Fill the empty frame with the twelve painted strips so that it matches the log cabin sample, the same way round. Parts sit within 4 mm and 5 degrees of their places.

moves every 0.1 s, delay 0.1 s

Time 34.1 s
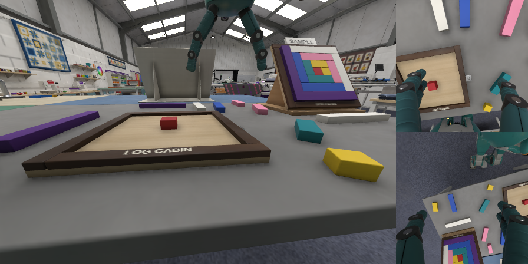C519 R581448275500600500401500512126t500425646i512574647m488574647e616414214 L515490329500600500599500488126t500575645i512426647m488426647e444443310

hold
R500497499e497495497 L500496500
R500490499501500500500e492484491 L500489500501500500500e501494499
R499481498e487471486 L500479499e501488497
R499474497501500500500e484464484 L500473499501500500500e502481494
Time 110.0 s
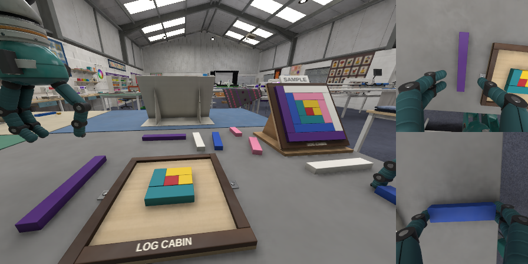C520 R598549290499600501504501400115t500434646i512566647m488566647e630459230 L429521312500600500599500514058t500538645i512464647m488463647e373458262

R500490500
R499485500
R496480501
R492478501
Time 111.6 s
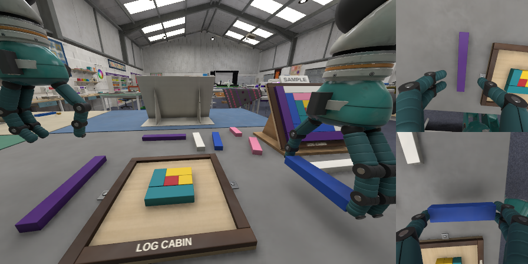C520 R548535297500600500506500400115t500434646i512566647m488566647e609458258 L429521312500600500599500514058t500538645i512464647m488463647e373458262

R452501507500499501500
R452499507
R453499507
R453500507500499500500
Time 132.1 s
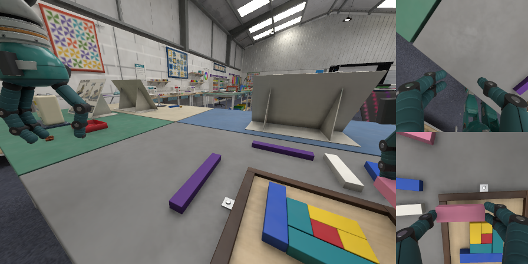C519 R567534283514599493450501414084t500446645i512548646m488547647e618454247 L428521313500600500599500515058t500538645i512464647m488463647e372458263

R477505483
R481507486500499501500
R488510491e494503508
R494512495
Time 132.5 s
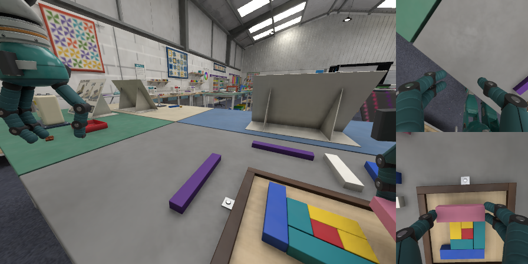C519 R557536275514599493450501413084t500446645i512548646m488547647e615456252 L428521313500600500599500515058t500538645i512464647m488463647e372458263

R498510498
R500506500
R501503500
hold
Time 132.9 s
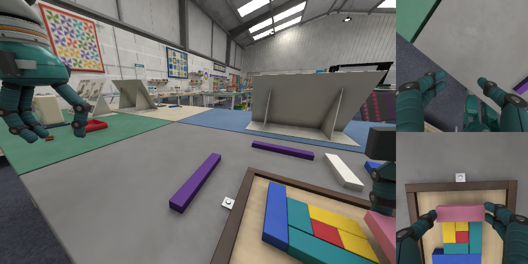C519 R555540274514599493450500413084t500446645i512548646m488547647e614457254 L428521313500600500599500515058t500538645i512464647m488463647e372458263

hold
hold
R500501500
R499502500
R498503500
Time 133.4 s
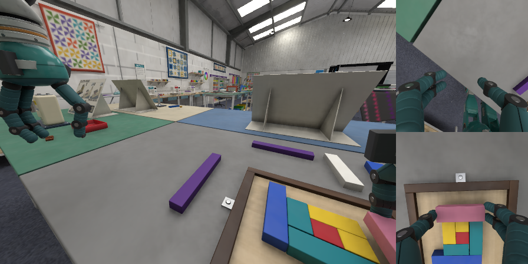C519 R555541274513599493450500413084t500446645i512548646m488547647e614458254 L428521313500600500599500515058t500538645i512464647m488463647e372458263

R499504500
R500504499
R500504499500501500500
R499504500
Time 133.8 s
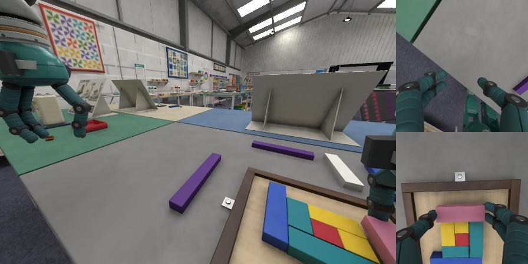C519 R555542273514599493450500413084t500446645i512548646m488547647e613459255 L428521313500600500599500515058t500538645i512464647m488463647e372458263

R499505501
R500505500
R500504500
R500503500
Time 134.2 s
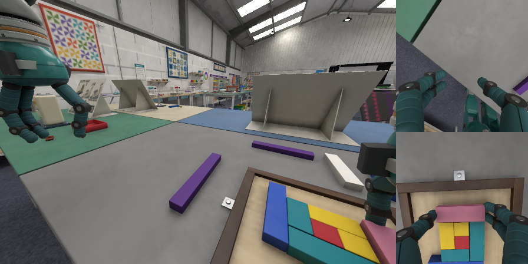C519 R555545273514599492450500414084t500446645i512548646m488547647e613460255 L428521313500600500599500515058t500538645i512464647m488463647e372458263

hold
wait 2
R499500500
hold
R498501500
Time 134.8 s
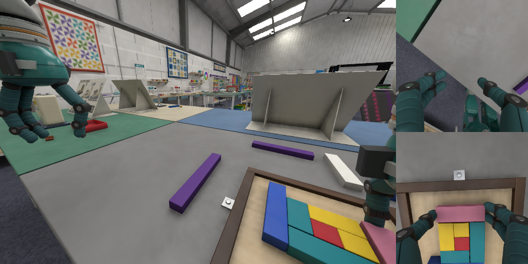C519 R555545273513599492450500414084t500446645i512548646m488547647e613461255 L428521313500600500599500515058t500538645i512464647m488463647e372458263

R498502501
R499502501
R499502500
R500502500
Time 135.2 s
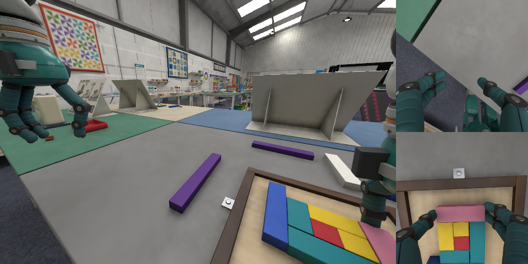C519 R554546274514599492450500414084t500446645i512548646m488547647e612461256 L428521313500600500599500515058t500538645i512464647m488463647e372458263

R500501500
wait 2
Rt500507500i500495500m500494500
Rt500501500i500500501m500500501
Rt500499500i500502500m500502500
Rt500497500i500503500m500503500
Rt500496500i500504500m500504500
Rt500493500i500508500m500508500
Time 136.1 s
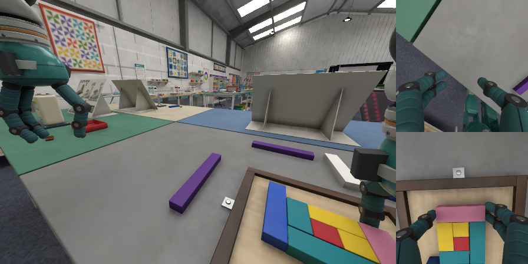C519 R554546274513599492450500414088t500444645i512550647m488549647e612461256 L428521313500600500599500515058t500538645i512464647m488463647e372458263

Ri500509500m500510500
Rt500497500
hold
hold
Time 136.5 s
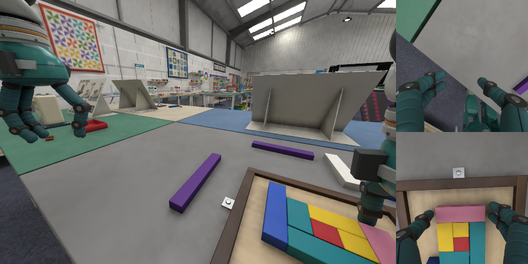C519 R554546274513599492450500414103t500438645i512558647m488559647e612461256 L428521313500600500599500515058t500538645i512464647m488463647e372458263

hold
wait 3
R500498500
R500495501
R500491501
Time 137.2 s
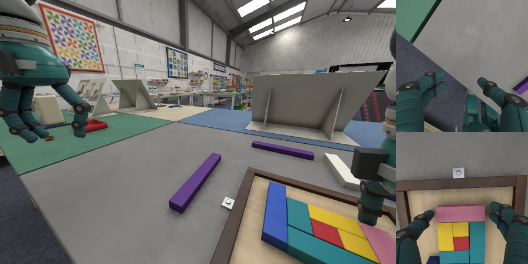C519 R554546274513599492450500414104t500438645i512559647m488560647e612461256 L428521313500600500599500515058t500538645i512464647m488463647e372458263

R500487500
R500487499
R500489499
R500493500
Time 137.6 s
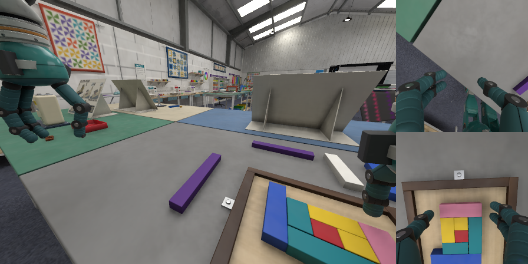C519 R554541274513599493450500414104t500438645i512559647m488560647e613459255 L428521313500600500599500515058t500538645i512464647m488463647e372458263

hold
R500499500
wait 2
R501500501500498499500t500493500i500508500m500508500
R501499501500497499500t500490501i500511501m500512500
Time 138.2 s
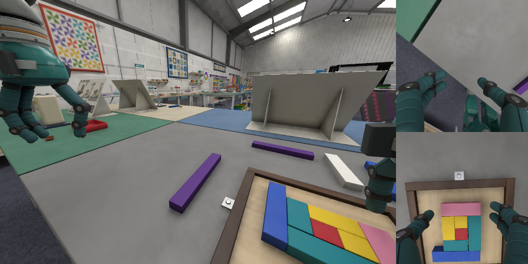C519 R554539274513599492450500414104t500438645i512559647m488560647e613458255 L428521313500600500599500515058t500538645i512464647m488463647e372458263

R501498501500495500500i500511500m500512500
R502497502499493500500t500495501i500508500
R503496503499490499500t500495500m500503500
R503495504499487499500
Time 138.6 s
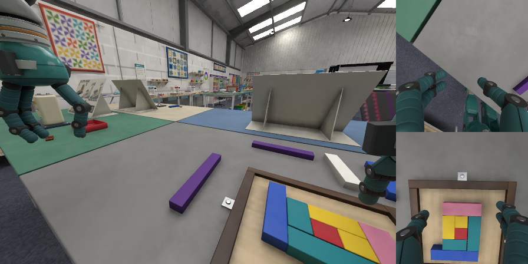C519 R555538274515599493456500410126t500428646i512572647m488573647e613457255 L428521313500600500599500515058t500538645i512464647m488463647e372458263

R503495504499484500500t500498499e499493499
R505494504498483499500
R507493504498482499500
R509493505498481500500
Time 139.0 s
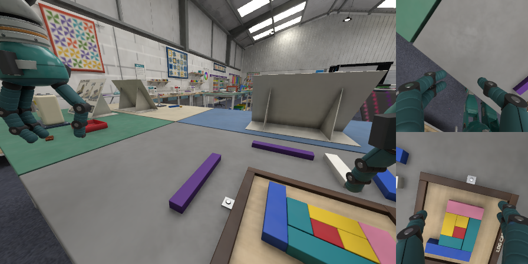C519 R556536276517598495478499402126t500425646i512574647m488574647e613455254 L428521313500600500599500515058t500538645i512464647m488463647e372458263

R511494505499481500500
R513495505499482499500
R515496505498482499500
R516497505498481500500
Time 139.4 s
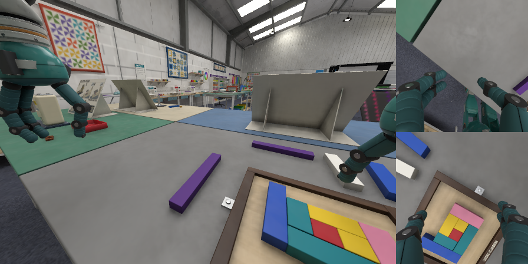C519 R561533278519598498507496400126t500425645i512574647m488574647e615453251 L428520313500600500599500515058t500538645i512464647m488463647e372458263

R517498504498481500500
R518499504498482500500
R518499505497482500500
R518499505497482500500
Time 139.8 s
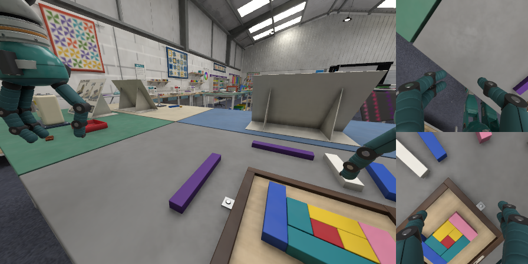C519 R569532280519598500534493406126t500425645i512574647m488574647e619453245 L428520313500600500599499515058t500538645i512464647m488463647e372458263

R519499505498481500500e507496486
R519500505498481500500
R519500504498482500500
R519500503497482500500
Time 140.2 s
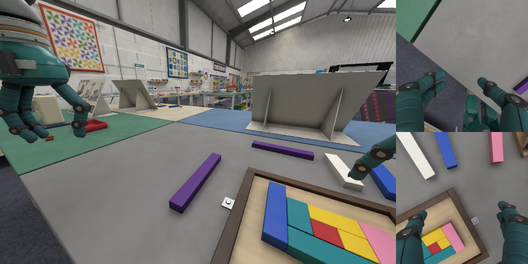C519 R577532283519598502559490420126t500425645i512574647m488574647e623452239 L428520313500600501599499515058t500538645i512464647m488463647e372458263

R519499504497481501500
R518499504497481501500
R518500503497482501500
R518501502497482501500
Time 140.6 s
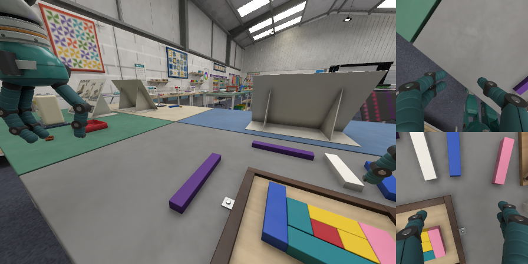C519 R585532284517598502579487441126t500425645i512574647m488574647e626452233 L428521313500600500599500515058t500538645i512464647m488463647e372458263

R518501503497481501500
R518501503497481501500
R518501503497482501500
R519501503497482501500
